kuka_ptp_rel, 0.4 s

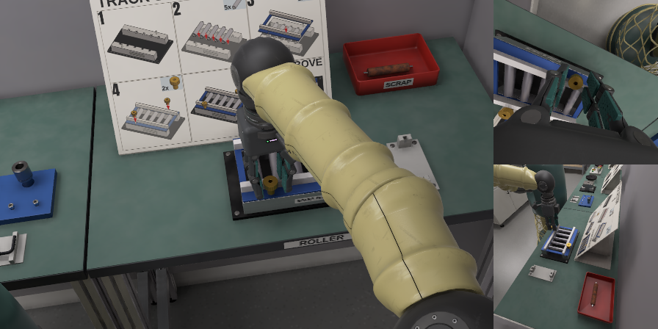R joints 125 33 71 113 117 80 8, 619 -28 935, 0 0 -100, -91 42 0, 35. Torso joints 430. Camera 219 -543 1700, 38 55 -74, 77 -63 -7

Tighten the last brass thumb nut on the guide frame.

PTP_REL {A1 -0.02, A2 0.05, A3 -0.03, A4 -0.01, A5 -0.01, A6 -0.02, A7 -0.11}
GRIP(0.1)
